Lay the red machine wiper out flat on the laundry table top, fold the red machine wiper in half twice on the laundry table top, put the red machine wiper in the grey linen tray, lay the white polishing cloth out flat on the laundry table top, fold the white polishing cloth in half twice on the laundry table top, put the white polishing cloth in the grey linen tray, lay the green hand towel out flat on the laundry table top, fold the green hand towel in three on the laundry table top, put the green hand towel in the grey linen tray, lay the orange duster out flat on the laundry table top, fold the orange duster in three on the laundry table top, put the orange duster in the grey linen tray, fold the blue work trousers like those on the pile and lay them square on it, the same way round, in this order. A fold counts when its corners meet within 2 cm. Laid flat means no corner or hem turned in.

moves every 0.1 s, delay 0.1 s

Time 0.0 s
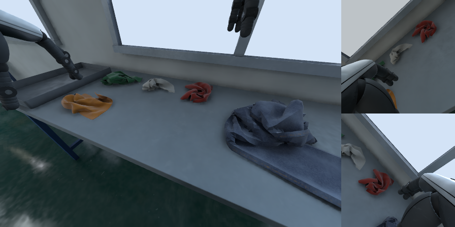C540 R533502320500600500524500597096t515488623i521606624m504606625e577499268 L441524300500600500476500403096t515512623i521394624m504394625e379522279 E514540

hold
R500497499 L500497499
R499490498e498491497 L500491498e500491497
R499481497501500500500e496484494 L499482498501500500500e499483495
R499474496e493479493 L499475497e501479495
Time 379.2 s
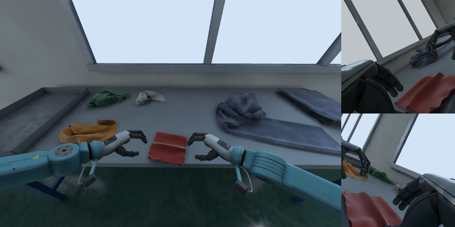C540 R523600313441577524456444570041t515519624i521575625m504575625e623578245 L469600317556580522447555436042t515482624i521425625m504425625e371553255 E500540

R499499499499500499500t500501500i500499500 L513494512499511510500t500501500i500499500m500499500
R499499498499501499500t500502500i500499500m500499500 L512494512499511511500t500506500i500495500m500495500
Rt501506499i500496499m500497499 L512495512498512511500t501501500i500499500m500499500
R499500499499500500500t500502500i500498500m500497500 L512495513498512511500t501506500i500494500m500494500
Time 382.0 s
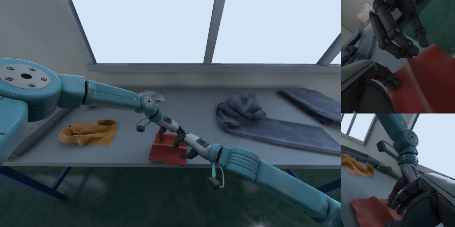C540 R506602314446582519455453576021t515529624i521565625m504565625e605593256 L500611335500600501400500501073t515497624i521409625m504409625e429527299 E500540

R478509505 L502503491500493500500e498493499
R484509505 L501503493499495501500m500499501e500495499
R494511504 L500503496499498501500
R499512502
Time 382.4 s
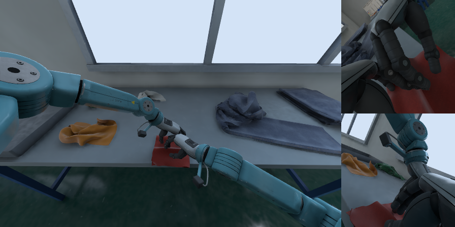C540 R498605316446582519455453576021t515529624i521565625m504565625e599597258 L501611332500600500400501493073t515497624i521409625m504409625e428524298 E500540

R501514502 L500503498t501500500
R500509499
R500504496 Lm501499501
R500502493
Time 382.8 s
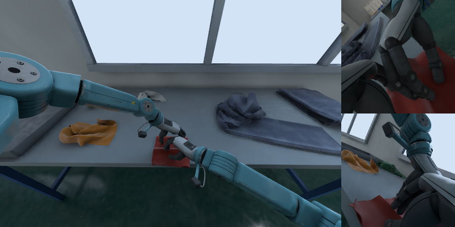C540 R498609316446582519455453576019t515530624i521565625m504565625e598598256 L501611332501600501400501493073t515497624i521409625m504409625e428524298 E500540

R500502492
R500501492t500497501 Lt501499500
R500501492t500494501i500502500m499501500
R503497492501500502500t500492501i500503500m499502500
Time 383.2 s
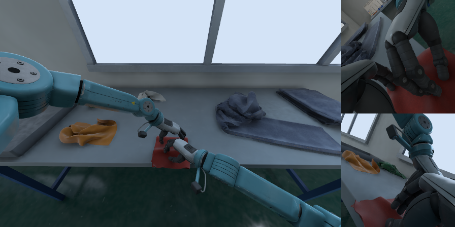C540 R498609313446582519455453576019t515531624i521565625m504566625e599599254 L501611332501600501400501493073t516497624i521409625m504409625e428524298 E500540

R508491492503499504500t500493501i500501500
R510486492504499505500t500490501i500504500m500504500 Lt499500500
R511484492505499505500t500495500i500503500m501503500
R507488494503499504500t500499500
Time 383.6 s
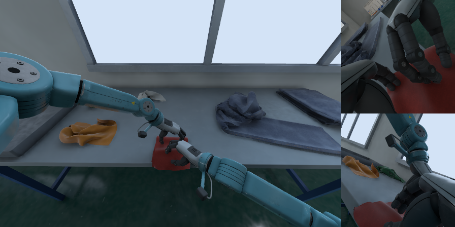C540 R500606310442579522457448574029t515524625i521567625m503568625e602598250 L501611332501600501400501493072t516497624i521409625m504409626e428524298 E500540

Rt500502500
Lt499501500
Lm500499500
hold
R502500499501500500500t500498500i500503500m500502500 L499500499499500500500t500499500i500502500
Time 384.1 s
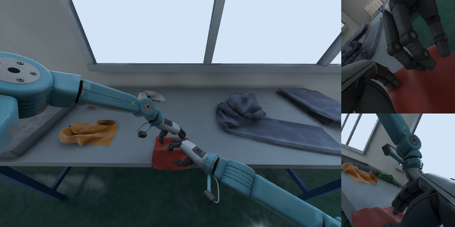C540 R502603309439576523458445572032t515523625i521570625m504570625e605597248 L501611332501600501400501493073t515497624i521409625m504409625e428524298 E500540

R508501496502500501500 L496491499498497498500t500493500i500505500m500502500
R512501493503501502500t500497500i500503500m500503500 L493481499497494495500t500486500i500510501m500505500
R514502491503501502500t500497500i500503500m500504500 L492475498497493494500t501476498i499516499m500509499
R513502492503501501500m500503500 L491477497497493493500t500501500i500501500m500501500
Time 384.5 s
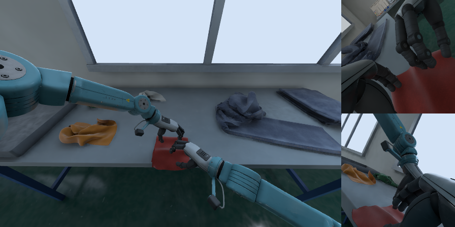C540 R506603307438574526460442570037t515521625i521573625m504573625e607596244 L499606331506600498401505487058t515487624i521417626m504412625e424522297 E500540

R511502494503501501500t500497500i500503500m500503500 L486485495498490492500t500505500i500498500m500504500
R508501495503501501500t500497500 L480493492499488490500t499510500i500494500m500501500
R507501495503501501500t500496500i500503500m500503500 L478495489499487489500t500505500i500497500m500501500
R507501495502501501500 L479495489499488489500i500498500
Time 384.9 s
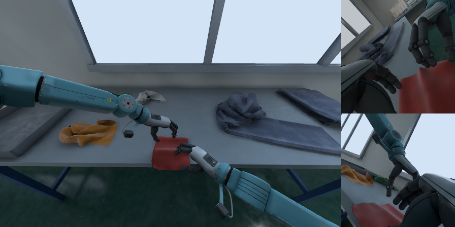C540 R510603304437572530462438568044t515518625i521576625m504576625e611595237 L493600329519598498406517472057t515489624i521417625m504417625e412519292 E500540

R507501495502501501500t500497500i500503500m500503500 L480495489499488489500t500501500
R507501495503501501500i500503500 L479496489499487489500i500501500m500501500
R507502495503501501500t500497500i500503500m500503500 L479497488499487489500
R507502495503501501500i500503500 L479497488499488489500t500499500
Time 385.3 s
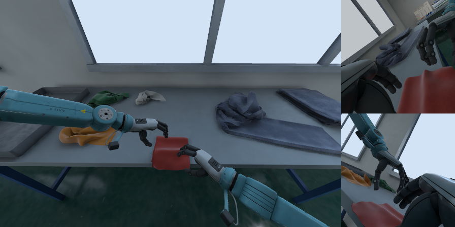C540 R513604302437570534464435566050t515514625i521580625m504580625e613594232 L485597324534594502416531455059t515490624i521416625m504416625e396523284 E500540

R506502495502501501500t501497500i500503500m500503500 L480496488500488490500
R506502496502501501500 L482498488500488489500
R505504496503501501500 L488505484502489489500
R502506496503502501500 L492510481505489489500
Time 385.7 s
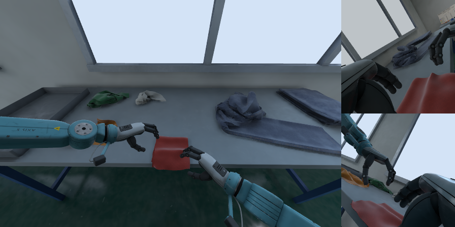C540 R516605300436567538466431564056t515511625i521583625m504583625e614594225 L477597318549586511434545440058t515490624i521417625m504417625e379536270 E500540

R501506496502503501500 L495511479506489489500
R501506496502502500500 L495511479506489488500e486542470
R501506496502502500500 L495512479506489488500e490536472
R501506496502502501500 L498513478506489489500e495531477
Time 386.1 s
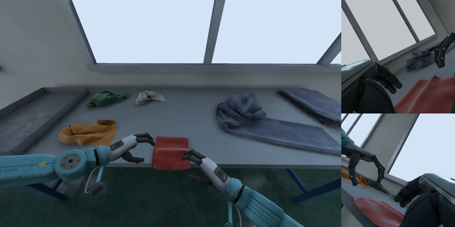C540 R516607299437565542468429563057t515511625i521583625m504583625e611596218 L475601310560576527453560436058t515490624i521417625m504417625e373553258 E500540

R501507496 L503516477506491492500
R502507497 L509518476506493494500
R502508497 L512521476505494495500
R502507497 L511518479505495496500
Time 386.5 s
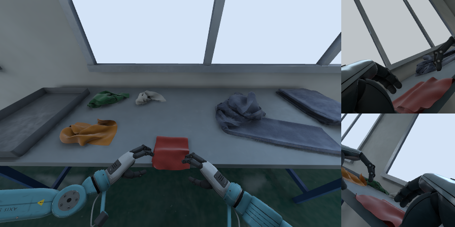C540 R517611298437564543469428562057t515511625i521583625m504583625e609597214 L478608301563566540467570437058t515490624i521417625m504417625e374565255 E500540

R501504498 L506510487
hold
L500501500
hold
hold
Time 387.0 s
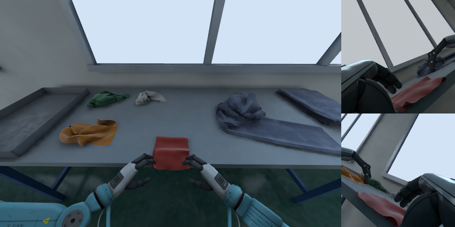C540 R517612297437564543469428563057t515511625i521583625m504583625e609597214 L480611298563564544470572438058t515490624i521417625m504417625e376569255 E500540

R497501503502502500500 L504501503501498500500
R494502508504505500500 L509503508503495500500
R493504511505506500500 L513504511505493500500
R493504513505506500500 L513504512505493500500e517518516
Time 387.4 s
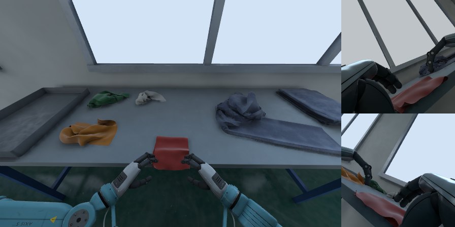C540 R516612299439563548472426561057t515511625i521583625m504583625e605600212 L482612300561563548472574439058t515490624i521417625m504417625e378571257 E500540

R494503514504505500500 L510502513504495500500e514511514
R496501515 L506501515
R498499515 L503500515
R499500515t500501500i500499500m500499500 L501500515t500499500i500501500m500501500
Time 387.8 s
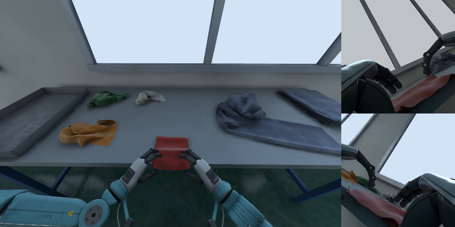C540 R514613305442560554475423559057t515511625i521583625m504583625e597605212 L486612306558560555476577441058t515490624i521417625m504417625e384576262 E500540

R499498510 L501498510t500496500i500502500
R499495504 L500496504t500499500i500501500
R500494500t500502500i500498500m500499500 L500494500t500498500i500501500
R501494499t499500500i500499500 L500494500t500494500i500504500m500503500
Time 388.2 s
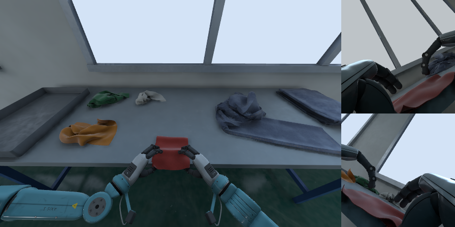C540 R513611309441560554475423559055t515512625i521582625m504582625e597606217 L486611309558561554476577440055t515488624i521418625m504418625e384575263 E500540

R501494500497498501500t500504500i500495500m500495500 L500495500497502499500t500497500i500503500
R501495501492495501500t500502500i500498500m500499500 L499495500492505499500t499500500i500505500m500505500
R501496502490493501500t501510498i500494499m500497499 L499496502490507499500i500505500m500505500
R501497502489492501500t500502500i500497500m500497500e529479534 L499496502490508499500t500502500i500506500m500506500
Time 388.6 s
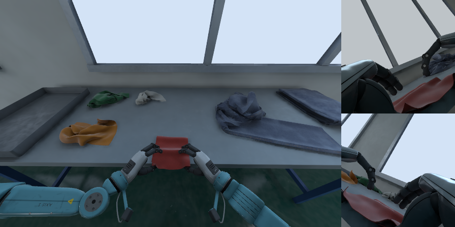C540 R514609309439564547473427563049t515515625i521578625m504579625e601604221 L486609309561564547474572436048t515485624i521423625m504422625e383573263 E500540

R502499500492494500500t500506500i500492500m500491500e522483524 L499499501492506499500i500505500m500505500
R502501498i500495500m500489500e511491509 L499501499i500506500m500505500
R502502496t499510500i500491500m500488500 L498503497i500505500m500509500
R502503497t500503500i500498500m500500499 L498503495i500506500m500505500
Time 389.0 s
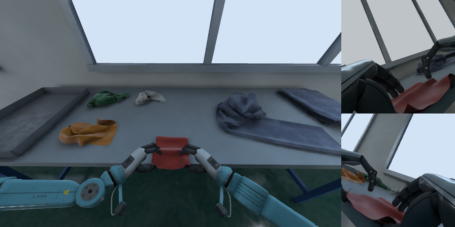C540 R514609308436567537469433568033t516522624i521571625m504569625e610597230 L485609309565567537470567432042t515487624i521430625m504429625e380568263 E500540

R502503497t500499500m500499500 L498503496i500509500m500509500
R501504497t500503500i500497500m500496500 L499503497i500505500m500505500
R501504496m500496501 L499503497i500506500m500505500
R502503497t500505500i500496500m500495500 L498504496i500506500m500505500
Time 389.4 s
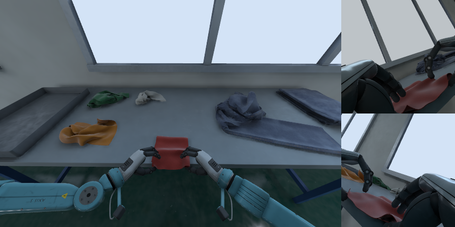C540 R515611306436567537469433568023t515527625i521566625m504564625e610597228 L485610307565567537470567432033t515487624i521438626m504438625e380569262 E500540

R501502498t500505500i500495500m500495500 Lm500505500
Rt500505500m500495500 Li500506500m500505500
R500500499t500505500i500495500m500495500 Li500506500m500505500
Rt500505500i500495500m500495500 Li500506500m500505500
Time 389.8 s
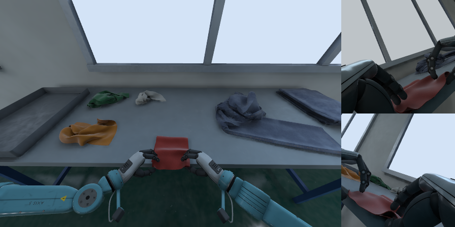C540 R515611306436567537469433568012t515532625i521561625m504559626e610597227 L484611306565567537470567432026t515487624i521446626m504445625e379569261 E500540

R500494503t500505500i500495500m500495500 L500495502500500501500i500506499m500505500
R500487507500501500500t500505500i500495500m500495500 L500489506500499501500i500506498m500505500e499491506
R500483509500501499500t500505500i500495500m500495500 L500484509501499501500m500505500
R500483509501501499500t499505500i500495500m500494500 L500483510501499501500t500490500i500503499m500501499
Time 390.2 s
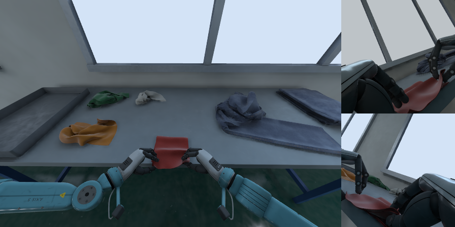C540 R515608308436567538470433568002t516537625i521556626m504553626e611597229 L484608308564567538470567432020t515487624i521453625m504450626e379568262 E500540

R500483509501501499500t499506500i500494500m500494500 L499483509t500493500i500498501m500501500
R500484509501501499500t500508499i500493499m500495499 L499484509500499501500t500490500i501500500m500502500
R500488506500501499500t500508498i499495499m500496498 L500489506500499501500t500491500
R500495503t501520493i498487495m501491495 L500495503t500491500i500501500
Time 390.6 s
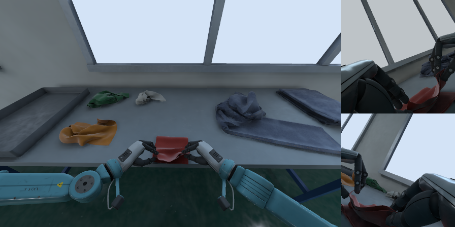C540 R515601311438568539469433567000t515537626i522553626m504551627e611595234 L484601312562568539470567432010t515477624i521453624m504452626e379563264 E500540

Rt503530487i498481492m501487493 Lt500491500
Rt503535484i498478490m501486493 Lt500492500
Rm500486492 Lt500493500
Rm501486492 Lt500493500
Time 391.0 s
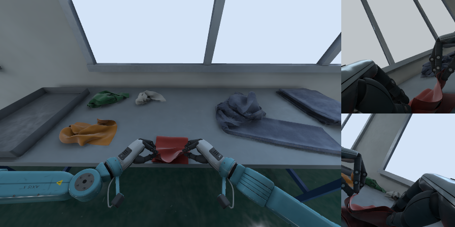C540 R515600312438568539470433568000t515538626i520552626m504550627e611595235 L484601312562568539470567432000t516467625i521454624m504453625e379563264 E500540

Lt500493500
Lt500493499
Lt500492499
Lt500492499i500499500m500498500
Lt500496499i500498501m500497500
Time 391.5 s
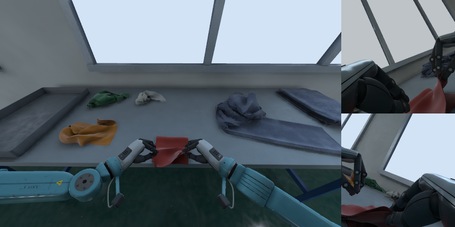C540 R515600312438568539470433568000t516538626i521552626m503549627e611595235 L484601312562568539470567432000t515462625i521452625m504453626e379563264 E500540

Lt500497499i500498501m500497500
Rt503534484
Lt502483494i499509496m500504498
Lt502480492i498512495m500506497
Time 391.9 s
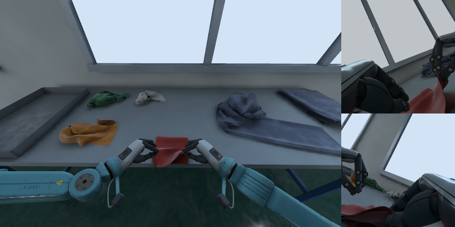C540 R515600312438568539470433568000t516538626i521552626m503549626e611595235 L484601312562568539470567432000t515460625i521449626m504450625e379563264 E500540

Lt502480492i498512495
Lt503482492
Lt503484494i499512495
Lt503486494i500511495m501503498
Li500511495
Lt503484493i499512495m500504497
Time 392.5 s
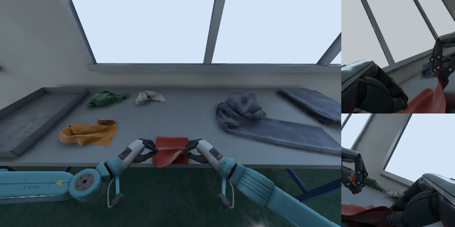C540 R515600312438568539470433568000t516538626i521552626m503549626e611595235 L484601312562568539470567432000t514457624i521450625m504451625e379563264 E500540

Lt504477489i497515492m500507496
Lt504476489i497516492
Lt504475488i497517491m501507496
Lt504478489i496515493
Lt504479490i496514493m501506497
Li497515493
Lt504480491i497515493
Lt504481491
Lt504482492i498515493m501506497
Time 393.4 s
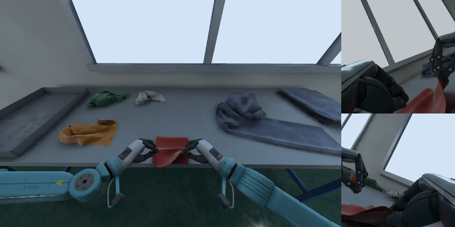C540 R515600312438568539470433568000t516538626i521552626m503549626e611595235 L484601312562568539470567432000t513455623i521450625m504451625e379563264 E500540

hold
hold
Li495509495
Li495508496
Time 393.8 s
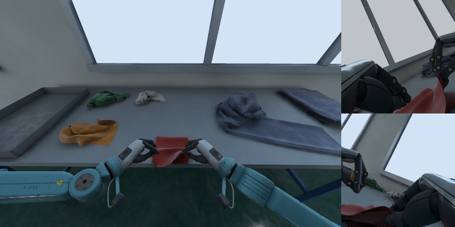C540 R515600312438568539470433568000t516538626i521552626m503549626e611595235 L484601312562568539470567432000t515453622i525455624m505451625e379563264 E500540

Lt503483492
Lt504483492i496511495m500507496
Lt503484492i495510495
Lt504485493m500507496
Lt506485493
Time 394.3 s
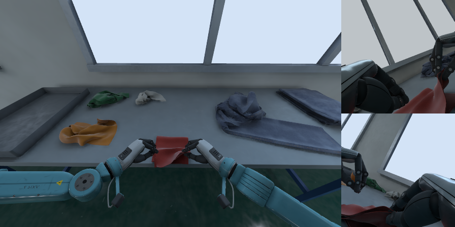C540 R515600312438568539470433568000t516538626i521552626m503549626e611595235 L484601312562568539470567432000t510452622i518453624m503449626e379563264 E500540

Lt508483492i502511494
Lt508484492m502509495
Lt507482492i501512494m502509495
Lt507480489i499513493m502510494
